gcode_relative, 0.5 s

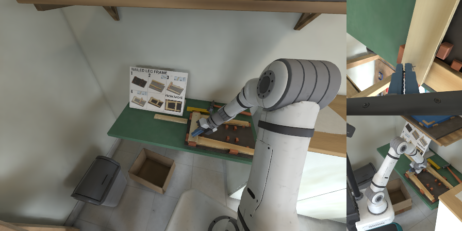R 425 287 890, -31 54 -78, 49 -62 -62, 3. Base. Head 29 47. Camera -8 187 1508, 60 33 -73, 49 -87 0

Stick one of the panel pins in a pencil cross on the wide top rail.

G91 G1 X-0.6 Y1.0 Z3.3 A-14.6 B-11.2 C1.3 S0.0
